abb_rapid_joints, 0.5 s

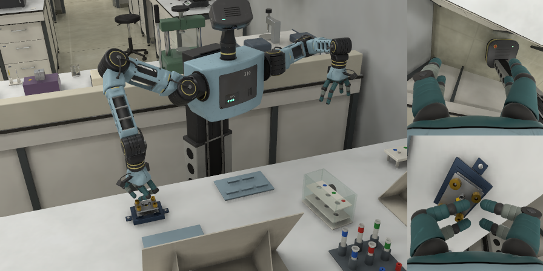R joints 36 132 -78 124 -72 47 -29, 197 -518 55, -1 3 -100, -95 -30 0, 13, tips 19 -15 109, 19 15 109, -19 15 109, -19 -15 109. L joints 97 110 -77 134 -78 106 -64, 278 402 211, 0 0 -100, 0 -100 0, 112, tips 19 66 131, 19 -66 131, -19 -66 131, -19 66 131. Torso joints 757. Base. Camera 1361 -1053 988, -72 50 -48, 59 81 -4
T_ROB_R: MoveAbsJ [35.5,131.6,-77.6,123.6,-72.3,47.3,-29.2], vmax, fine, tool0;
T_ROB_R: g_MoveTo 13.5;
T_ROB_R: Set_thumb [18.6,-14.7,108.8];
T_ROB_R: Set_index [18.6,15.0,108.7];
T_ROB_R: Set_middle [-18.6,14.6,108.6];
T_ROB_R: Set_ring [-18.6,-15.0,108.7];
T_ROB_L: MoveAbsJ [97.0,109.6,-77.0,133.9,-77.8,105.8,-64.3], vmax, fine, tool0;
T_ROB_L: g_MoveTo 111.7;
T_ROB_L: Set_thumb [18.6,66.1,131.0];
T_ROB_L: Set_index [18.6,-66.1,131.0];
T_ROB_L: Set_middle [-18.6,-66.1,131.0];
T_ROB_L: Set_ring [-18.6,66.1,131.0];
Set_torso [757.2];
Set_base [0.0,0.0,0.0];

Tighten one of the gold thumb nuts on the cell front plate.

T_ROB_R: MoveAbsJ [36.2,130.7,-79.5,123.0,-73.5,46.6,-34.5], vmax, fine, tool0;
T_ROB_R: Set_thumb [18.6,-14.6,108.9];
T_ROB_R: Set_index [18.6,15.6,108.6];
T_ROB_R: Set_middle [-18.6,14.8,108.7];
T_ROB_R: Set_ring [-18.6,-15.3,108.8];
Set_base [-0.1,0.0,0.0];
